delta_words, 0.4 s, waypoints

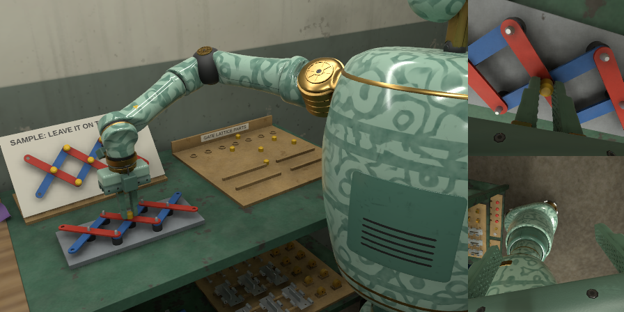R 707 297 908, 0 100 0, 82 0 -57, 110. L -270 574 922, -1 100 0, 84 1 54, 16. Base. Camera 628, -1 42 91, 100 3 0

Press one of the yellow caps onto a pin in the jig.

R left 3 up 1 away 1 tipaway 0 L right 1 down 14 away 1 tipaway 0 close 15 B500500500
